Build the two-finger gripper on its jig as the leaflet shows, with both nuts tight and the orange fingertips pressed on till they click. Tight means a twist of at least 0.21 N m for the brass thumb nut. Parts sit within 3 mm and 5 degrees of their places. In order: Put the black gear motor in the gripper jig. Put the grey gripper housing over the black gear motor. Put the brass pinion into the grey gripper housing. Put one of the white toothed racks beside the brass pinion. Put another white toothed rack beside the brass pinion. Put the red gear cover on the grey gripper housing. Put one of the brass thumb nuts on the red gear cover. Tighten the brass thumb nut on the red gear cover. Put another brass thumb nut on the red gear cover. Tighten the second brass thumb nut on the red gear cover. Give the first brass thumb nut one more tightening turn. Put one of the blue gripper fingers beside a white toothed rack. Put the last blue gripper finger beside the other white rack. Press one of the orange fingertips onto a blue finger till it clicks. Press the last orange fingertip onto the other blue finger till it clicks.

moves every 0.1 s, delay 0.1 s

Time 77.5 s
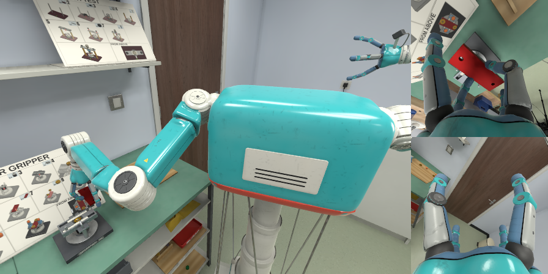C526 R642510447421514559561508579126t500427623i572500623m500572623r428500623e698568389 L388624379497600499563503578034t500522622i580500620m500475622r424500622e452579343

L489509474e499500500
L494512486e501511506
L497512494e501514508
L499507499
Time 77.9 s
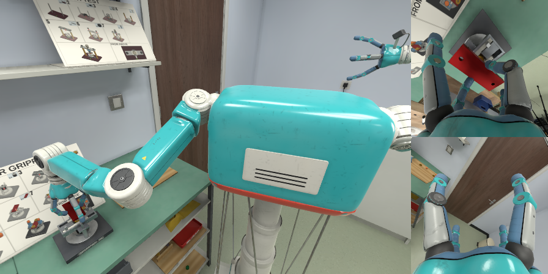C526 R642510447421514559561508579126t500427623i572500623m500572623r428500623e698568389 L383629369499600500563501578034t500522622i580500620m500475622r424500622e452581344

L500503500
hold
L501499500
hold
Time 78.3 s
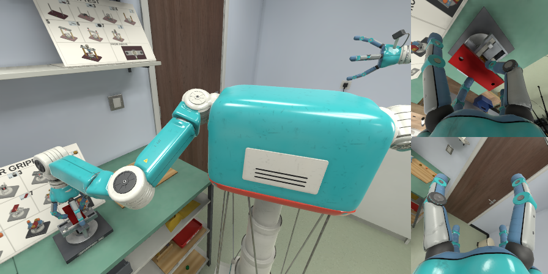C526 R642510447421514559561508579126t500427623i572500623m500572623r428500623e698568389 L383631369499600500563501578034t500522622i580500620m500475622r424500622e452582345

hold
Lt500481491m500528485
L500498500500500499500
hold
hold
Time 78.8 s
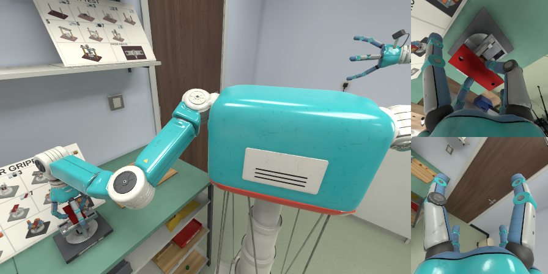C526 R642510447421514559561508579126t500427623i572500623m500572623r428500623e698568389 L383631369499600500563501578034t500522622i580500620m500475622r424500622e452582345

L500500500
L500501500
L501502500
L501502500
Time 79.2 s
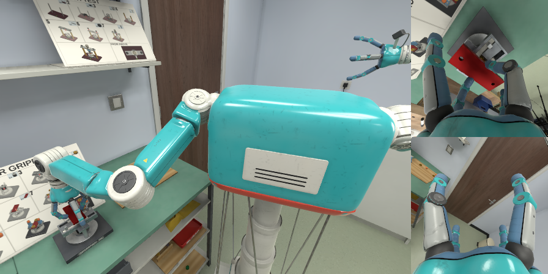C526 R642510447421514559561508579126t500427623i572500623m500572623r428500623e698568389 L383631369499600500563501578034t500522622i580500620m500475622r424500622e452582345

L501502501
L500503501
L500503500
L500503500
